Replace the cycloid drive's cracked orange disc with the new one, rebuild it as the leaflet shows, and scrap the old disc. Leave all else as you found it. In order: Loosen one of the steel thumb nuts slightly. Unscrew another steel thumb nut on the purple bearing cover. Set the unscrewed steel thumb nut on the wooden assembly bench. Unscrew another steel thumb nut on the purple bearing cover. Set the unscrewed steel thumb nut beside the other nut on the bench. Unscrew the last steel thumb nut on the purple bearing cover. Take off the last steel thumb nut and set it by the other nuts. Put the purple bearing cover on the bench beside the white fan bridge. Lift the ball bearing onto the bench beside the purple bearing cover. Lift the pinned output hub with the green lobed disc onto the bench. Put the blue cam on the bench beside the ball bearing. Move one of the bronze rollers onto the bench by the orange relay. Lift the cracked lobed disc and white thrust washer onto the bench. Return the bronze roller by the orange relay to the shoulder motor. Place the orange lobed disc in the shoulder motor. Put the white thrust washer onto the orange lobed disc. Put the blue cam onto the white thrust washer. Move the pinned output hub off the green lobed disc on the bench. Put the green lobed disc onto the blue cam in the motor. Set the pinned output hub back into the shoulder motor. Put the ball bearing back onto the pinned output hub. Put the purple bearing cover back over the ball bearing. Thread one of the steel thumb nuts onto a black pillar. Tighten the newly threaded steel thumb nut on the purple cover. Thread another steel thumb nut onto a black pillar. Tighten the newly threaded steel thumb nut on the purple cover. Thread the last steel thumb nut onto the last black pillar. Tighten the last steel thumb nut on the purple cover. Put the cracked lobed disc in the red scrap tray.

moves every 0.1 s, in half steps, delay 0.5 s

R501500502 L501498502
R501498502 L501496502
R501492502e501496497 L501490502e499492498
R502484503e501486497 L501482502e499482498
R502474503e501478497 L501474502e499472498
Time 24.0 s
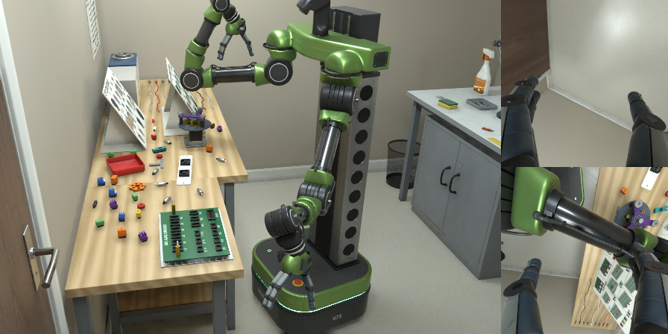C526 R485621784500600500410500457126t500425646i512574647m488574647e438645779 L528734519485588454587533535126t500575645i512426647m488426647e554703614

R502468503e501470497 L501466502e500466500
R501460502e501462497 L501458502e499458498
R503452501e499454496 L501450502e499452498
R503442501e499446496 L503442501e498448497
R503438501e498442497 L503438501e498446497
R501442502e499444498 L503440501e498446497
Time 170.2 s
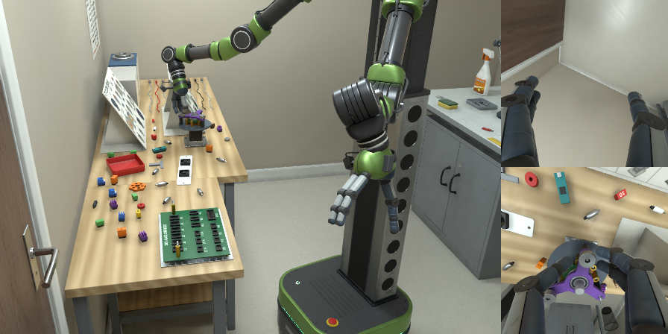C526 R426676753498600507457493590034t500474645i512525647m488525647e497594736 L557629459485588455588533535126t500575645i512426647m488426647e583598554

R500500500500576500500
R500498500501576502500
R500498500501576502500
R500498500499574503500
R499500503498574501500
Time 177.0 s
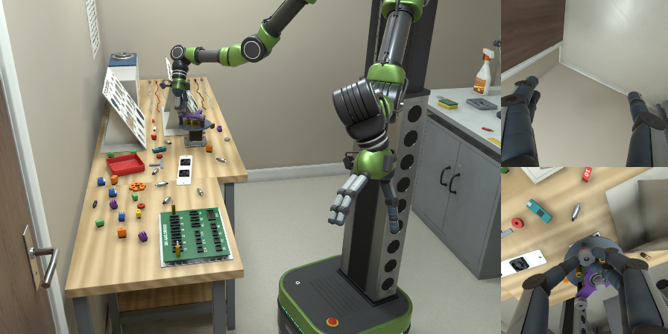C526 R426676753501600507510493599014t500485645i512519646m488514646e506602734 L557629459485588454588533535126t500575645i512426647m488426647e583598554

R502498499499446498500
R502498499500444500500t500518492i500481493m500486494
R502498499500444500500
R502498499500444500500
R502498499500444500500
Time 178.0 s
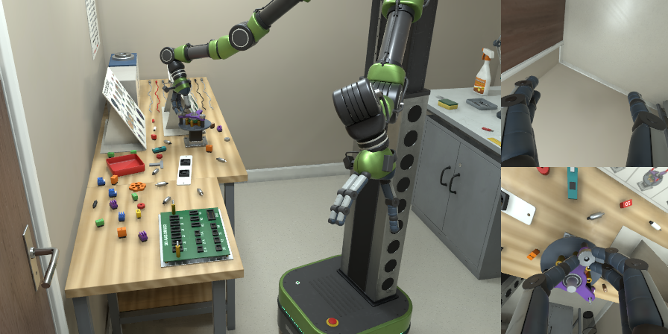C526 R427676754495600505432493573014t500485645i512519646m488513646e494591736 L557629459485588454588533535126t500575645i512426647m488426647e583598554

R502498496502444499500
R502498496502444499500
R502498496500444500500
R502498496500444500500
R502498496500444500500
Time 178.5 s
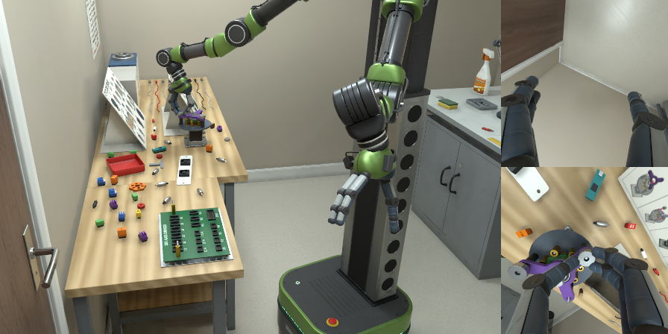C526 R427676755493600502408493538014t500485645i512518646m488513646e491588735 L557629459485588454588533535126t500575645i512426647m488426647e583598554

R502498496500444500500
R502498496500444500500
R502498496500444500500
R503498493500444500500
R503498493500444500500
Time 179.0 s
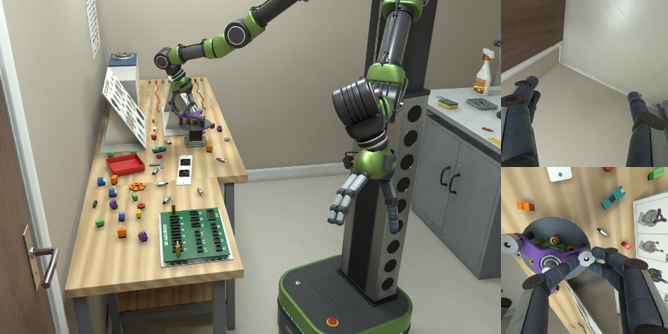C526 R426676755493600499400493496014t500485645i512518646m488513646e491589732 L556629459485588454588533535126t500575645i512426647m488426647e583598554

R504498495500444500500
R504498495501444502500
R504498495501444502500
R504498495500444500500
R504498495502444499500
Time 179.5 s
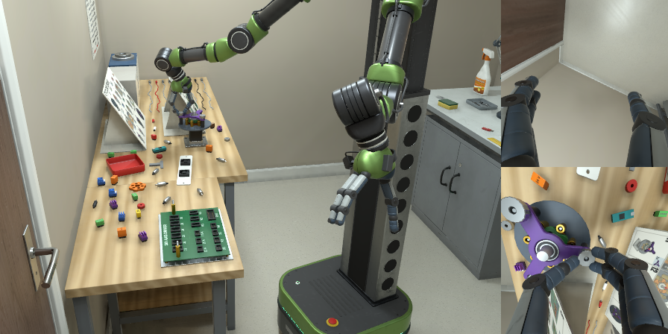C526 R426676755494600496411493455014t500485645i512518646m488513646e494593729 L556629459485588454588533535126t500575645i512426647m488426647e583598554

R504498495502444499500
R504498495500444500500
R505498494500444500500
R505498494500444500500
R507498495501444502500
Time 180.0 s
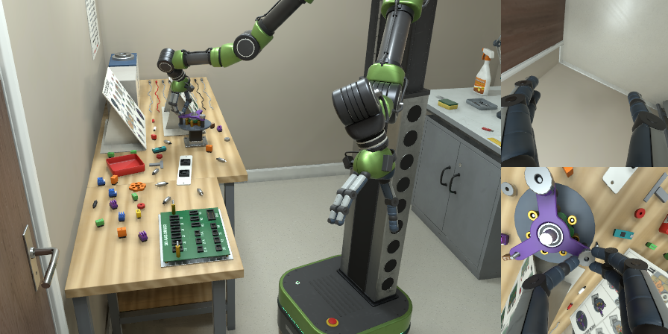C526 R425676755495600494434493425014t500484645i512518646m488513646e499599726 L556629459485588454588533535126t500575645i512426647m488426647e583599554

R505498497500444500500
R507498495500444500500
R507498495500444500500
R507500495498444501500
R505500497500444500500
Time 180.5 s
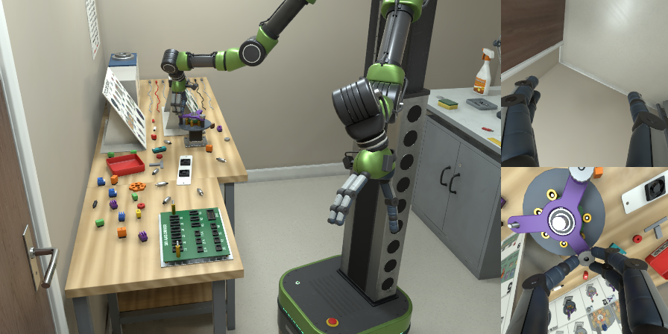C526 R425676755499600493475493403014t500484645i512518646m488513646e505604724 L556629459485588454588533535126t500575645i512426647m488426647e583599554

R506500498500446500500
R506500498500446500500
R506500498498444501500
R506500498500444500500
R506500498500444500500
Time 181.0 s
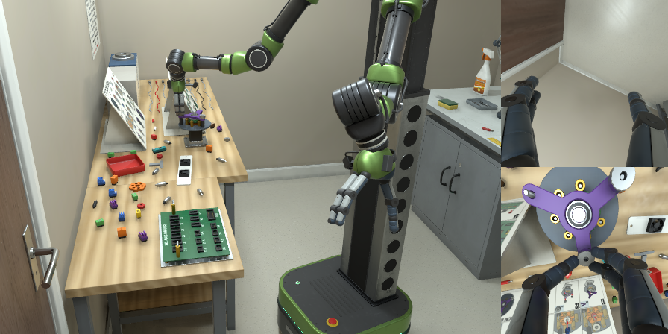C526 R425676755502600493518493402014t500484645i512518646m488513645e511608723 L556629459485588454588533535126t500575645i512426647m488426647e583599554

R506500498500448500500
R506500498498452501500
R506498498498462501500
R504498499498472501500
R506498501500484500500
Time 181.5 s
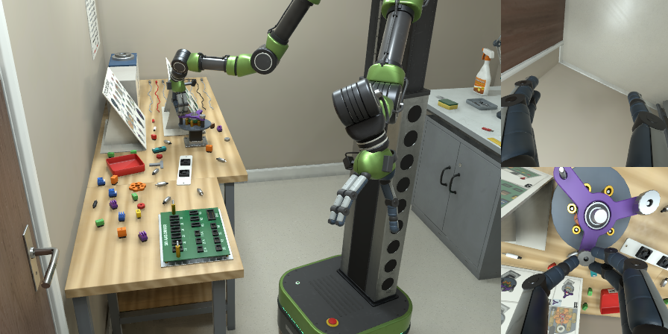C526 R424676754504600494553493416014t500484645i512518646m488513645e516611723 L556629459485588455588533535126t500575645i512426647m488426647e583599554

hold
hold
Ri500481492m500488495
hold
hold
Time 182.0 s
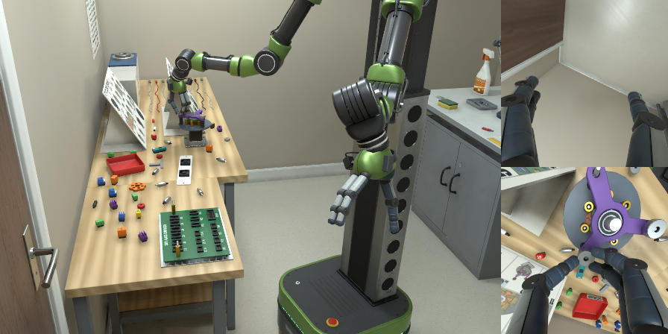C526 R424676754506600496581493441014t500484645i512518646m488512645e519613723 L556629459485588455588533535126t500575645i512426647m488426647e583599554

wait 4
Rt500515494i500485494m500490496
Rt500506498i500494498m500496499
Rt500499500i500501500m500501500
Rt500498500i500502500m500502500
Rt500497500i500503500m500503500
Rt500497500i500504500m500504500
Rt500493500i500506500m500510500
Ri500504500m500511500
Rt500496500m500507500
hold
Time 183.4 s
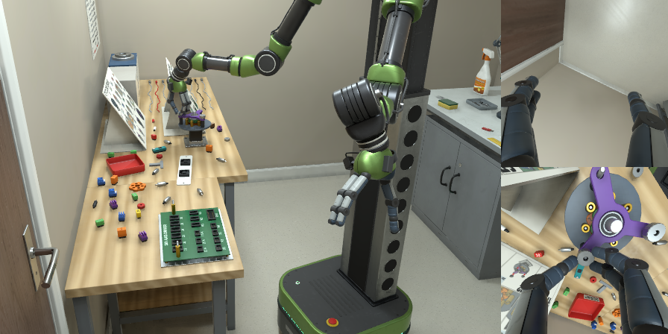C526 R425676754506600496582493444018t500482645i512519647m488514646e519613723 L557629459485588455588533535126t500575645i512426647m488426647e583599554

hold
hold
hold
hold
R502500499
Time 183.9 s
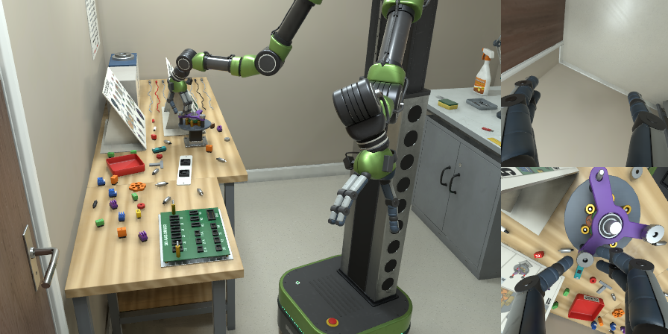C526 R425676754506600496582493444034t500474645i512525647m488525646e519613723 L557629459485588455588533535126t500575645i512426647m488426647e583598554

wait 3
R501500502500508500500
R502500503500518500500
R502500503500532500500
R502500503500544500500
R501500502500560500500
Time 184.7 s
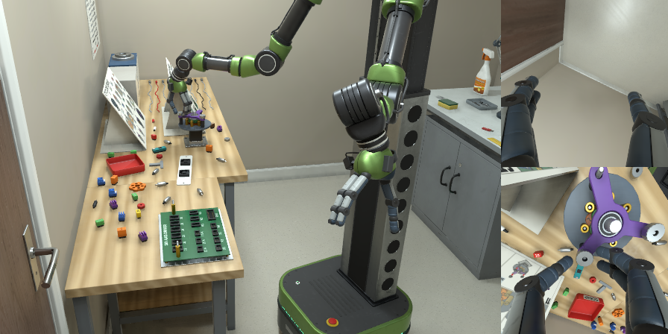C526 R425676754506600496582493444034t500474645i512525647m488525646e519613723 L557629459485588455588533535126t500575645i512426647m488426647e583598554

R502500503500574500500
R502498503500586500500
R504498502501592502500
R504498502500594500500
R504498502502594499500
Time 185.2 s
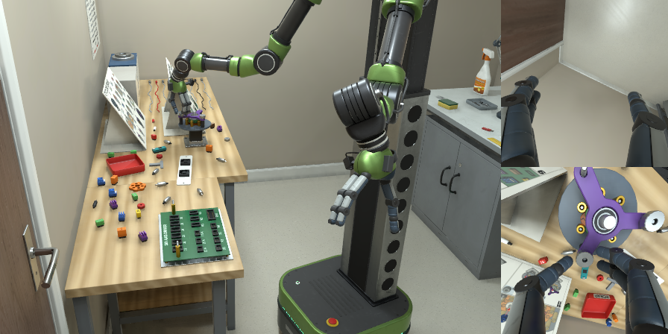C526 R425676754505600495569493428034t500474645i512525647m488525646e518612723 L557629459485588455588533535126t500575645i512426647m488426647e583598554

R504498502502594499500
R506498501502594499500
R506498501500594500500
R506498501500594500500
R506498501499594498500
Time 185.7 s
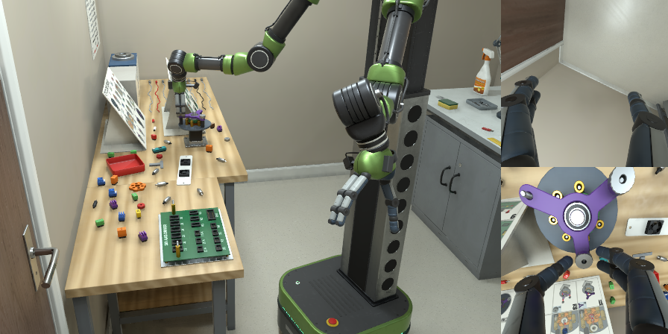C526 R425676754500600493508493401034t500474645i512525647m488525646e512609723 L557629459485588455588533535126t500575645i512426647m488426647e583598554

R504498499499594498500
R503496501500594500500
R508498497499594498500
R510500490497594499500
R512500482496594498500t500502500
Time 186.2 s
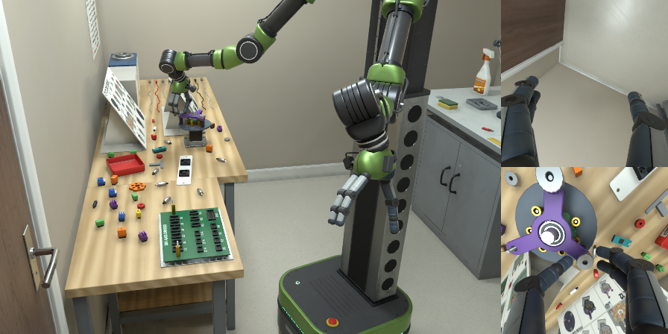C526 R426676754495600495439493421034t500474645i512525647m488526646e502601725 L557629459485588455588533535126t500575645i512426647m488426647e583598554

R513500474494596499500t500502500
R512500468494596499500
R509500460493598500500
R504500463496598501500t500496501
R501500487497598502500t500496501
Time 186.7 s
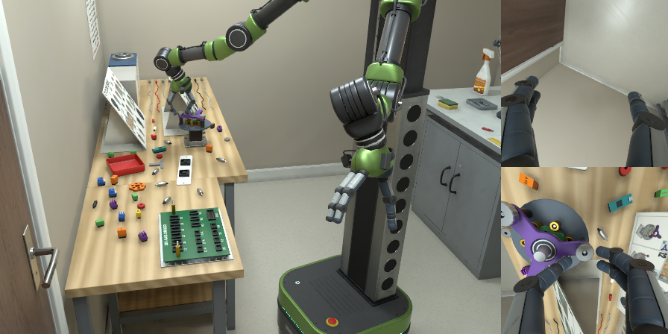C526 R425676758492600501402493481035t500473645i512525647m488526646e492591731 L556628460485588454588533535126t500575645i512426647m488426647e583599554

R499500503497596502500
R503500508497596502500t500499500m500498500
R503500505498596501500
R503498501498596501500
R499498496500594500500
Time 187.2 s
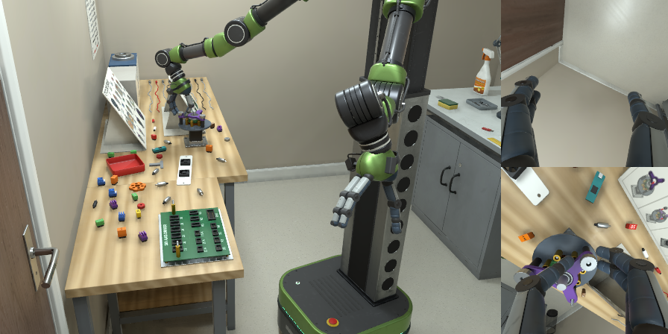C526 R426676752495600505414493551033t500475645i512525647m488526646e490588734 L558630457485588455587533535126t500575645i512426647m488426647e584598553

R500498493500594500500
R499498496501594502500
R500498500499594503500
R501498504499594503500
R501500504498594501500
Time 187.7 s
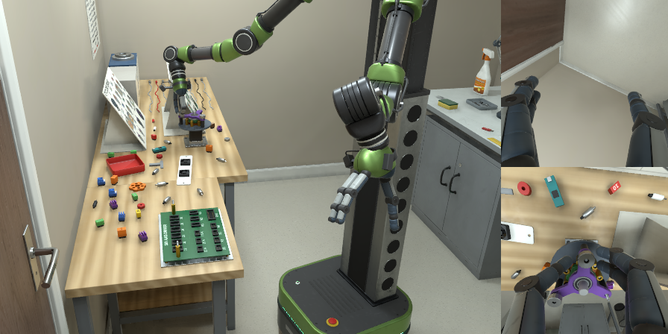C526 R426676754499600507472493596034t500474645i512525647m488525646e499596736 L557628459485588454588533535126t500575645i512426647m488426647e583599554

R501500502500594500500
R500498500500594500500
R500498500501594502500
R498498501501592502500
R499498503501586502500
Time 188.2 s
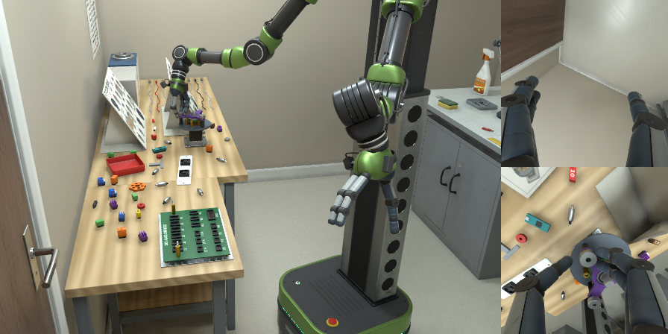C526 R425676753503600506544493590034t500474645i512525647m488525646e509605733 L557629459485588455588533535126t500575645i512426647m488426647e583598554

R499498503501574502500
R501500502501562502500
R501500502500544500500
R501500502500530500500
R501500502500516500500
